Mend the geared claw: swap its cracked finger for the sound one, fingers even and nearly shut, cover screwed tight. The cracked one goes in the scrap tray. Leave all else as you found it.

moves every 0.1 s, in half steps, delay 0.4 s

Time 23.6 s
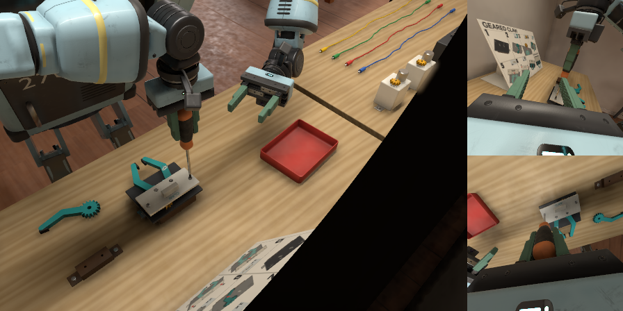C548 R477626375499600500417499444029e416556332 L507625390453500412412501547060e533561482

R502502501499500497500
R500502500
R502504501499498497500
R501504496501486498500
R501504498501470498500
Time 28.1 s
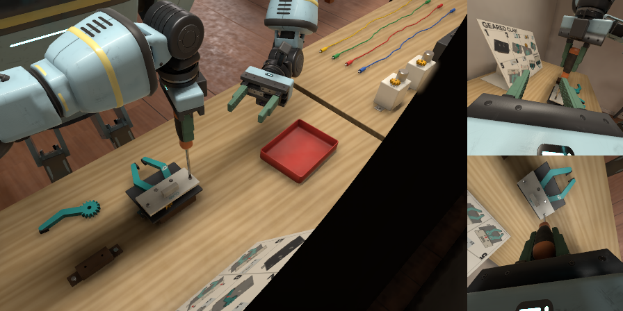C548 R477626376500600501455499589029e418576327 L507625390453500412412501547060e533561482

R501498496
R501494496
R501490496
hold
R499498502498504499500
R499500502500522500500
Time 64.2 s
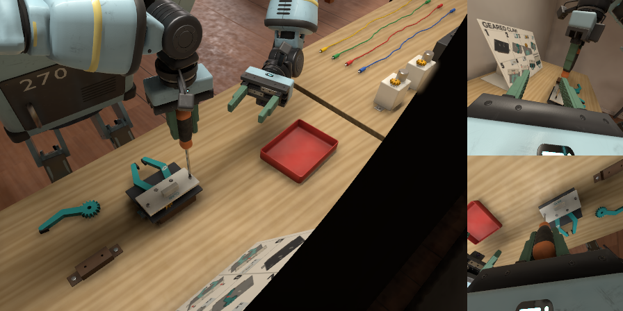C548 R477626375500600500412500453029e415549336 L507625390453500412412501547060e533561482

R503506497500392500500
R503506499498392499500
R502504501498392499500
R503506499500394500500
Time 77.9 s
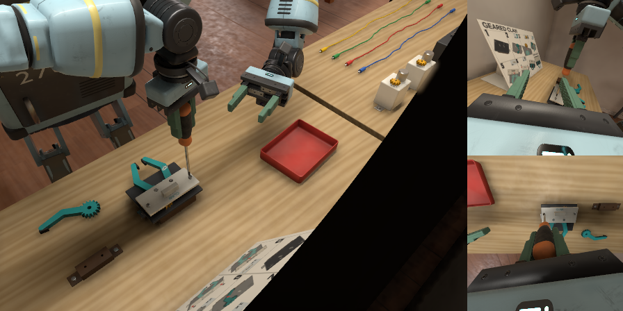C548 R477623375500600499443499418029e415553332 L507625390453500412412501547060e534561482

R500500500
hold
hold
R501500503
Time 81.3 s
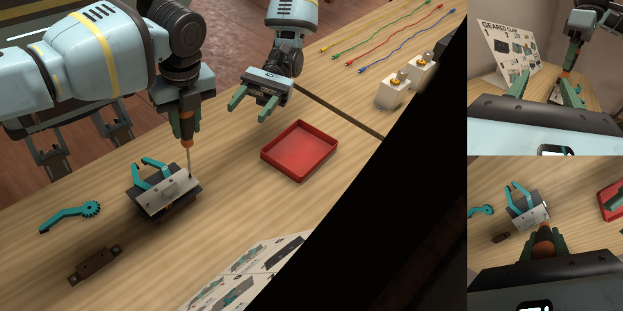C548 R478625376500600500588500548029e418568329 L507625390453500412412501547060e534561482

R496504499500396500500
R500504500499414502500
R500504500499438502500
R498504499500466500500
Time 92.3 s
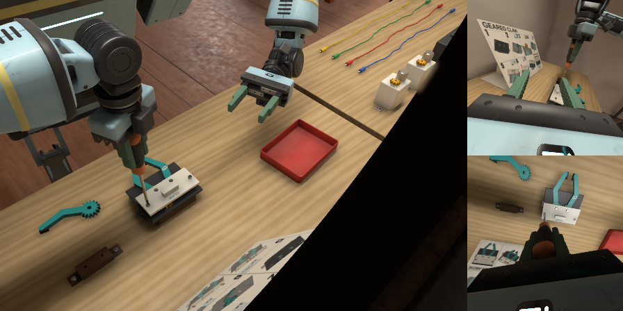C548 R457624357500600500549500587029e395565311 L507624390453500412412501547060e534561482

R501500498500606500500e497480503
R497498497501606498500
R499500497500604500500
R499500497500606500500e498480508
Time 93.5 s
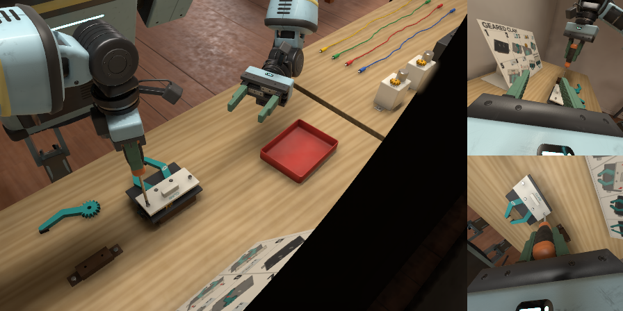C548 R457625356500600500527500404029e394554314 L507625390453501412412501547060e533561482

R499498502500602500500
R499500502500584500500
R500498500500560500500e500480513
R500498500500532500500
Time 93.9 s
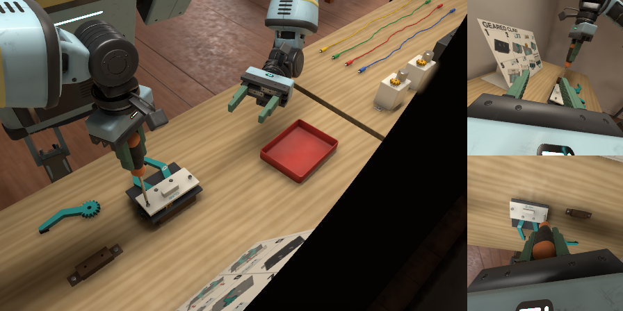C548 R457625356500600499451499413029e394548317 L507625390453500412412501547060e534561482

R500498500500512500500
R500500500
hold
hold
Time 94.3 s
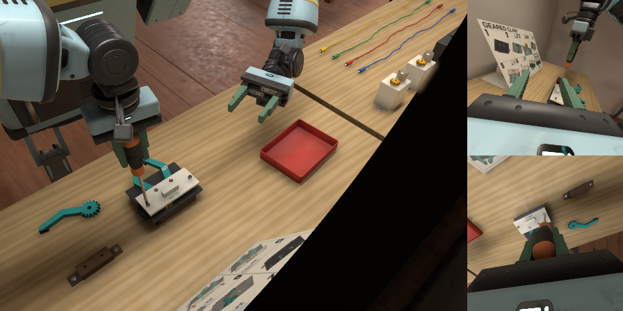C548 R457624356500600499413499451029e394543320 L507625390453500412412501547060e534561482

R502502501
hold
R501504503
R499506502
R500508500
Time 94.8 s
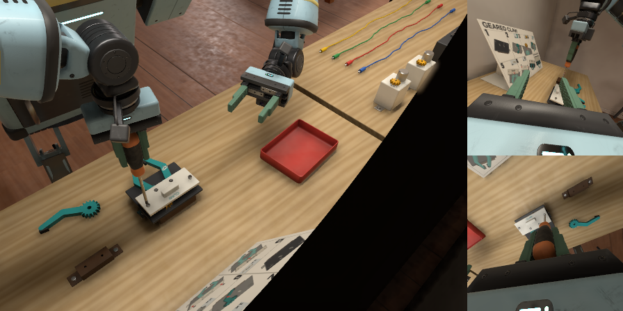C548 R457624356499600499412499453029e394542320 L507625390453500412412501547060e534561482

R500508500
R500506500
R500506500498496499500
R500506500498478499500
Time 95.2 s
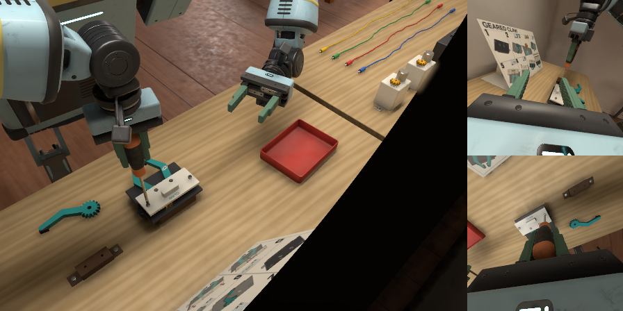C548 R457625356499600499412499453029e395543320 L507625390453500412412501547060e534561482

R501506496500456500500
R501506496500428500500
R499506496501406498500
R499506496501394498500e496524486
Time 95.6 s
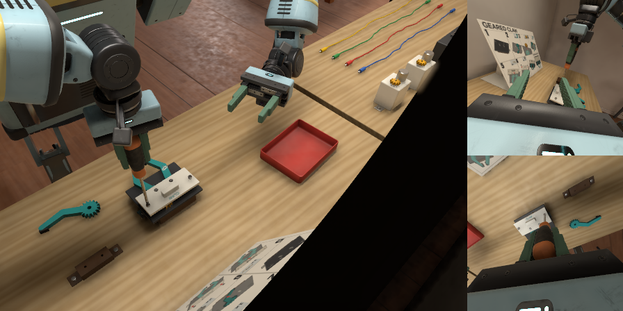C548 R457626357499600500412499453029e395543320 L507625390453500412412501547060e534561482

R501506496500392500500
R503504499498394499500
R503504499498392499500
R503504497500394500500e499522489
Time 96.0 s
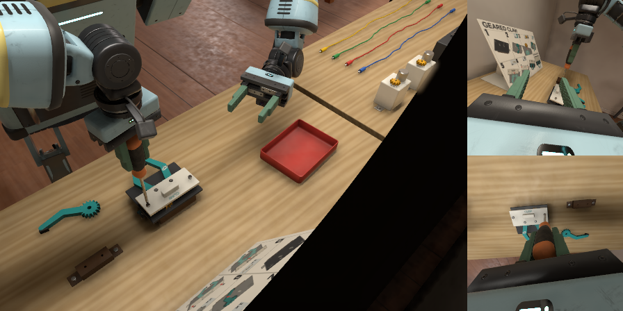C548 R457626357499600500445499417029e395548317 L507625390453500412412501547060e534561482

R501504496501394498500
R501504496501394498500
R500504500499392497500
R501506503498392499500e504518495
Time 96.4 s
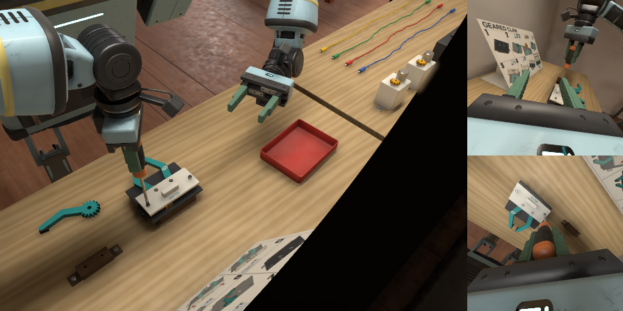C548 R457626357500600499520499402029e395553315 L507625390453501412412501547060e534561482

R501506503498392499500
R502506501500392500500
R503506499502394501500
R503506499502394501500e499518496
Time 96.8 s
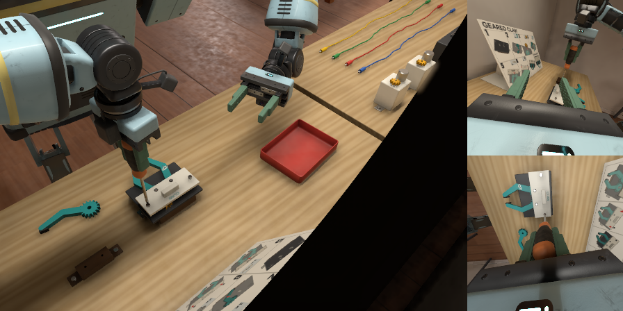C548 R457626357500600500583500445029e395558313 L507625390453501412412501547060e534561482

R501506503500392500500
R498506499501392498500
R496506499501394498500
R499506502500394500500
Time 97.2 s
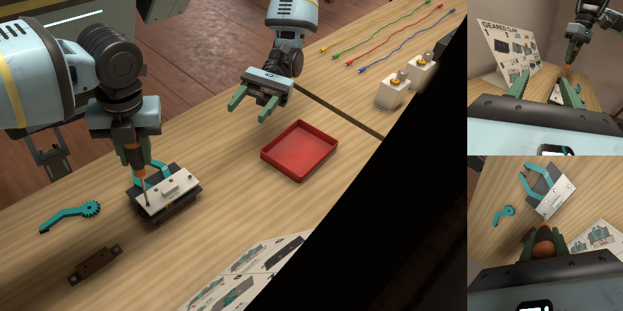C548 R457626357500600500598500520029e396562312 L507625390453500412412501547060e534561482

R501506503499394502500
R501506503499392502500
R498506499502396501500e497512495
R498506499502416501500
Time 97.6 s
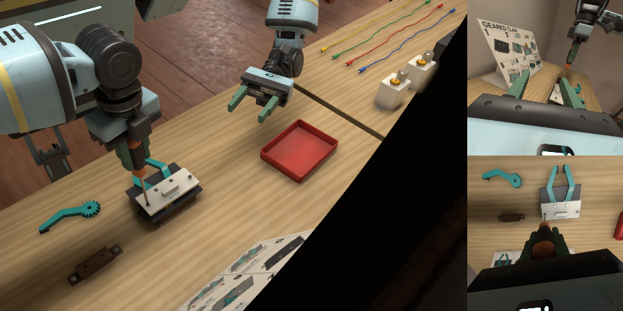C548 R457626357501600500555500584029e395565311 L507625390453500412412501547060e534561482

R497506501500440500500
R498506499500466500500
hold
hold
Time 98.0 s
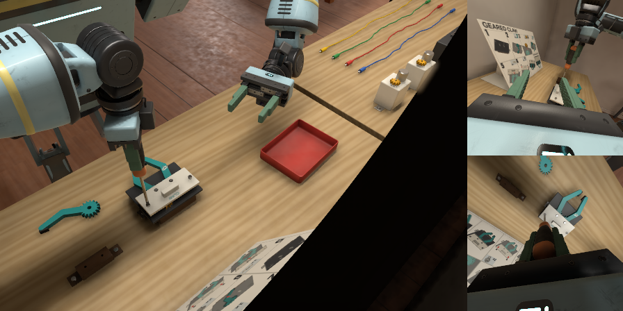C548 R457626357499600500480500598029e396568311 L507625390453500412412501547060e534561482

R498506499500500500500
hold
hold
R500502500
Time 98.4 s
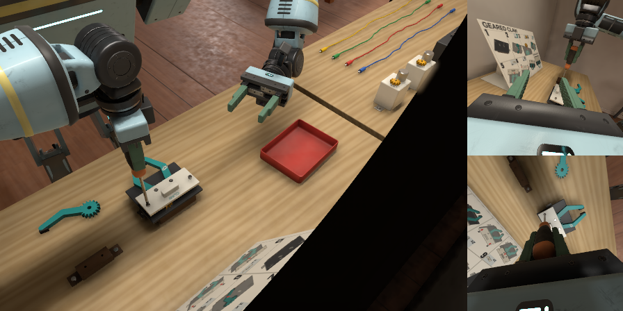C548 R457626357500600500453500589029e395569311 L507625390453501412412501547060e534561482

R501496498
R500490500
R500486500
hold
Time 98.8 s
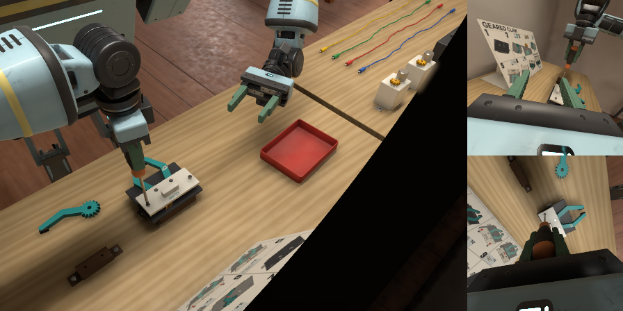C548 R457626357500600500453500588029e395569311 L507625390453500412412501547060e534561482

hold
hold
R500498500500522500500
R500498500500548500500
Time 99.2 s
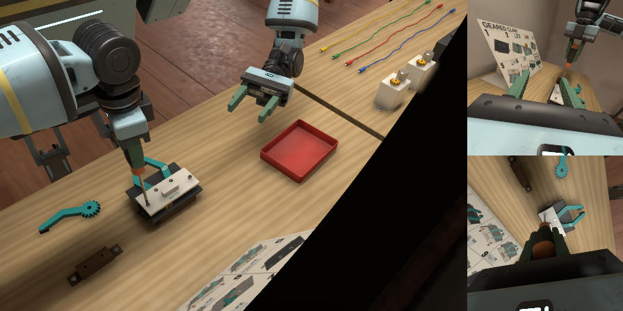C548 R457625357500600500453500588029e395568311 L507625390453500412412501547060e534561482

R502500501500574500500e501486503
R502502501500594500500
R502500501500602500500
R503496499500604500500
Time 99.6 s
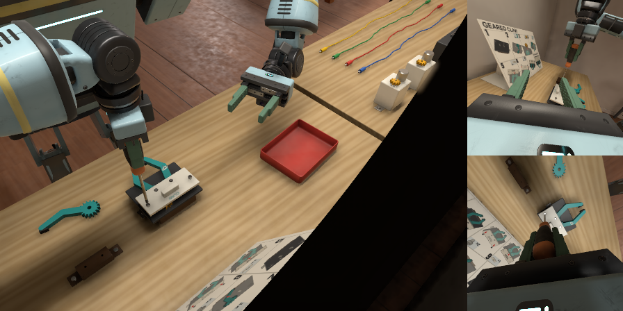C548 R457624357500600500464500593029e395568311 L507625390453500412412501547060e534561482

R503500499500604500500e499480504
R501502498501606498500
R499500497501606498500
R499500497500606500500e499482504
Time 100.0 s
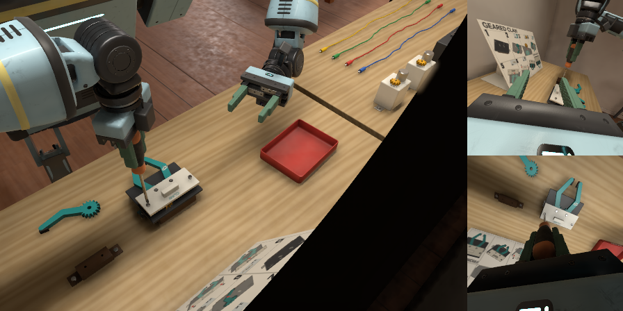C548 R457624357500600500522500598029e396565311 L507625390453500412412501547060e534561482

R501498498500604500500
R502500501500604500500
R499504502500606500500e498480506
R500498500500606500500
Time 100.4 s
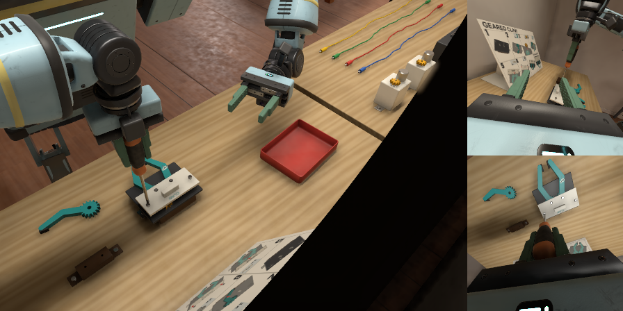C548 R457624357501600500589499545029e395562312 L507625390453500412412501547060e534561482

R501498498500606500500
R501498498500606500500e497474510
R496500499501604498500
R498500499500604500500
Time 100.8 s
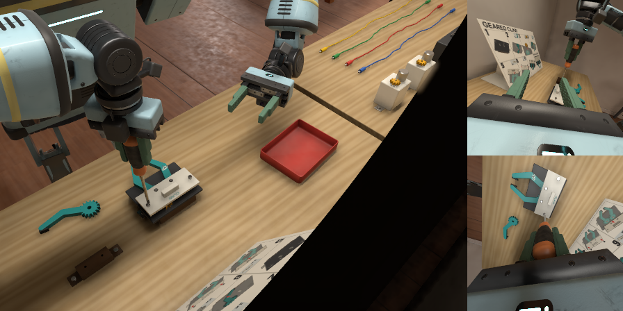C548 R458625357500600500598500478029e395557313 L507625390453501412412501547060e534561482

R500498500500606500500
R500500500500606500500e501470515
R499500502498606499500
R500498500500606500500
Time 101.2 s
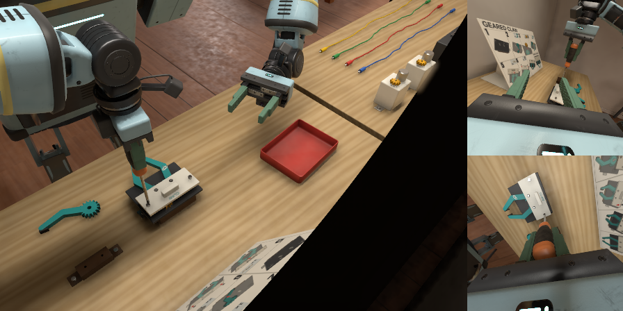C548 R458625357500600500554500416029e394553315 L507625390453501412412500547060e534561482

R497500501500606500500
R498498499500600500500
R497500501500582500500e501472517
R499500502500560500500
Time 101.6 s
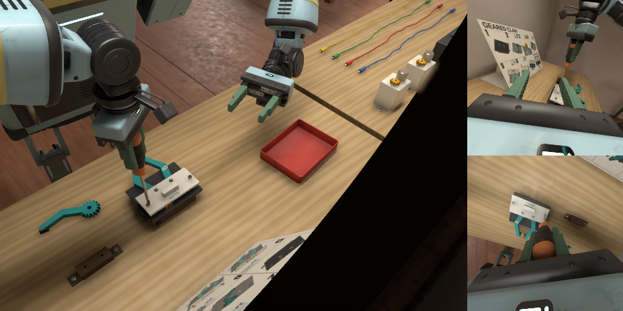C548 R457624357500600499469499405029e395547318 L507625390453500412412501547060e534561482

R500500500500534500500
hold
hold
R500498500
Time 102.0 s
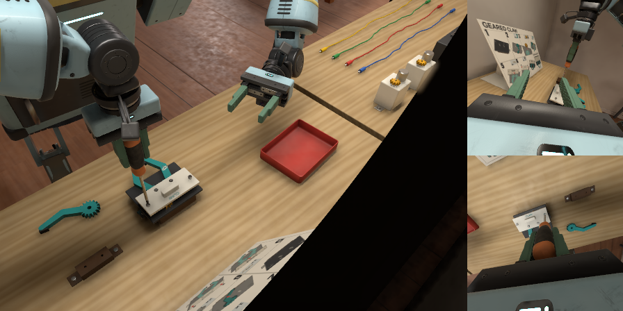C548 R457624356500600499417499445029e394541321 L507625390453500412412501547060e534561482

hold
hold
hold
R498502499
R498504499
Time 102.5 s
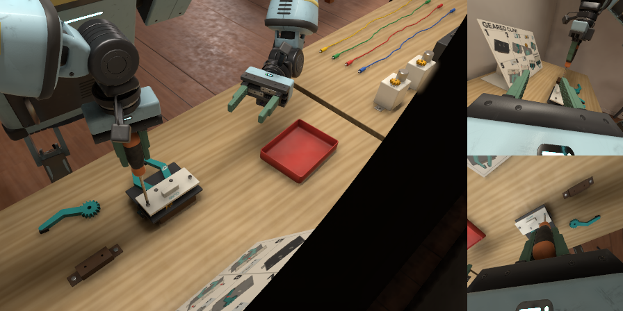C548 R457624356500600500412500453029e395540322 L507625390453500412412501547060e534561482

R498504499
R500506500
R500508500
R500506500
R498504499498498499500
R499504497498480499500
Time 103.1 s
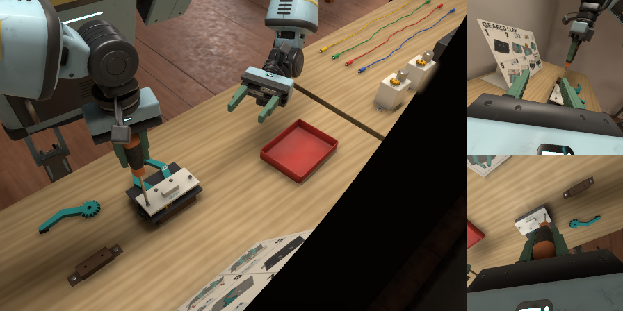C548 R457625356500600500412500453029e395540322 L507625390453500412412501547060e534561482

R499502497498454499500
R503502499497426501500
R503502499497406501500
R502504494500396500500e500526485
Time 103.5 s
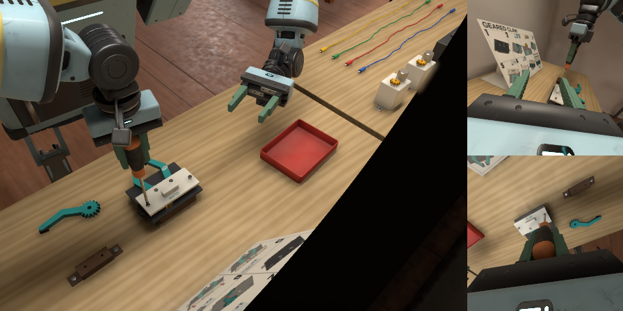C548 R457626357500600500412500453029e395541322 L507625390453500412412501547060e534561482

R502504494500394500500
R503504499498392499500
R503504497498394499500
R503504499498394499500
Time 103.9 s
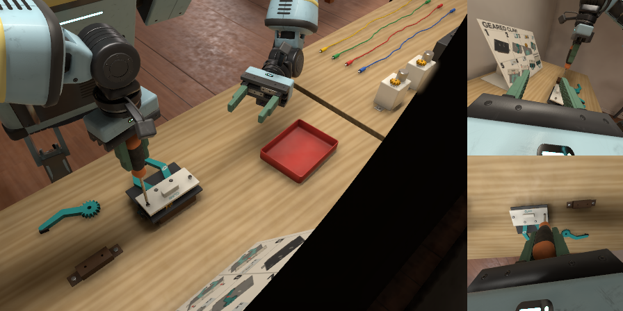C548 R457626357500600499437499422029e395545319 L507625390453501412412501547060e534561482

R501504498499394497500e501522490
R501504498499394497500
R505504497500394500500
R503504499500394500500
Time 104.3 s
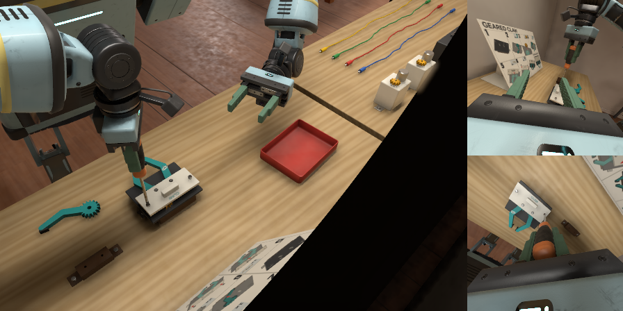C548 R457626357500600500520500402029e395551316 L507625390453500412412501547060e534561482

R501504503498394499500
R499504502499394497500e501516496
R502506501500392500500
R502506501500394500500
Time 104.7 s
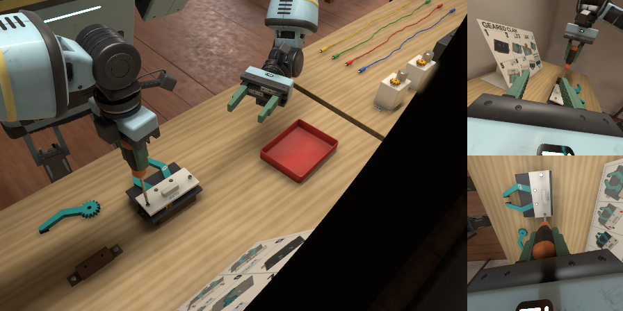C548 R457626357500600500578500437029e395556314 L507625390453500412412501547060e534561482

R501506503500394500500
R499506502500394500500
R499506502500394500500e499516496
R499506502500394500500
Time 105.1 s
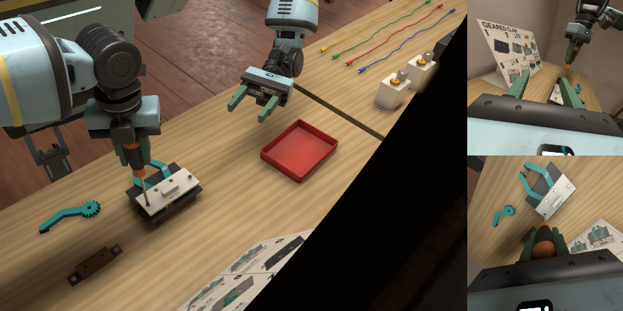C548 R457626357500600500598500521029e395560313 L507625390453500412412501547060e534561482

R497506503500394500500
R497506501500394500500
R498506499502398501500
R500506500501416503500
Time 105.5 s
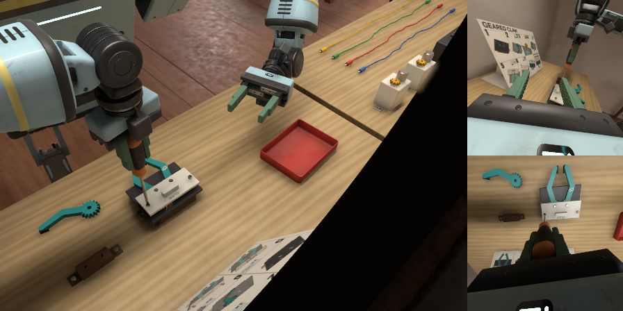C548 R457626357500600500563500578029e395564312 L507625390453500412412501547060e534561482

R499506502499438502500e503504499
R498506499500466500500
hold
R498506499
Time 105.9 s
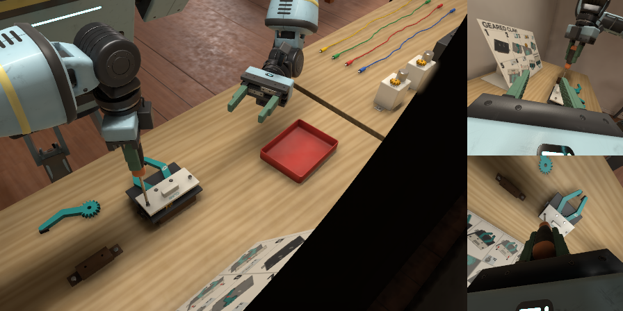C548 R457626357500600500481500598029e395567311 L507625390453500412412501547060e534561482

hold
hold
R500502500
R500496500
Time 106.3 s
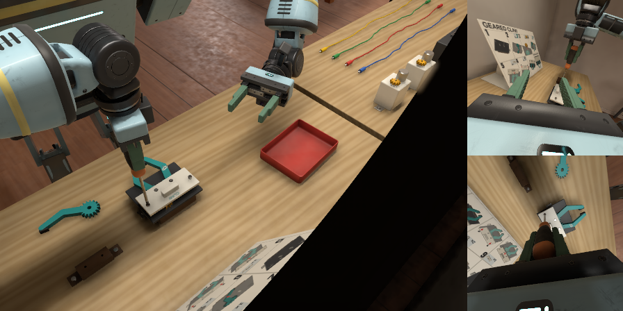C548 R457626357500600500453500588029e395568311 L507625390453500412412501547060e534561482

R500490500
R497486501
hold
R500496500
hold
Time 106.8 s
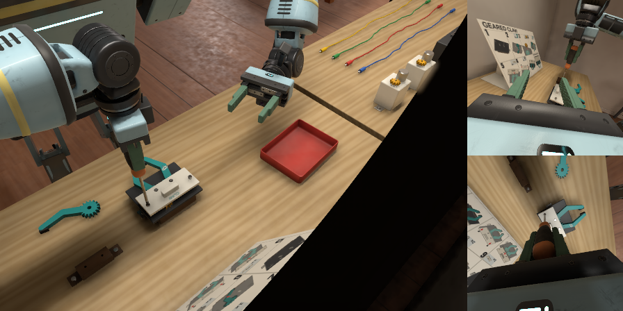C548 R457626357500600500453500588029e395568311 L507625390453500412412501547060e534561482

hold
R502500501500522500500
R501500503500548500500
R499500502500574500500
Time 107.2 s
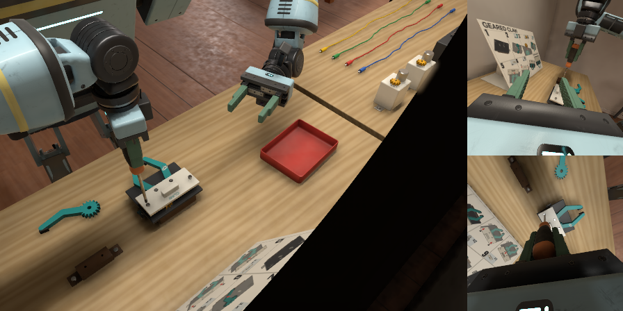C548 R456624357500600500453500588029e395567311 L507625390453500412412501547060e534561482

R500500500500592500500e499482504
R500500500500602500500
R502498501500606500500
R502500501500606500500e501482504
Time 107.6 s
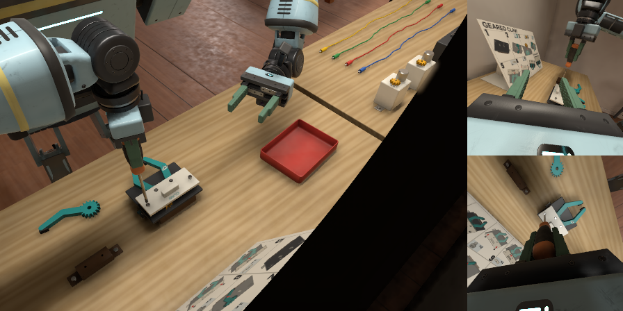C548 R457624357500600500469500595029e395566311 L507625390453500412412501547060e534561482

R504498499500604500500
R501498498501606498500
R499500497501606498500e496480505
R501500498500606500500
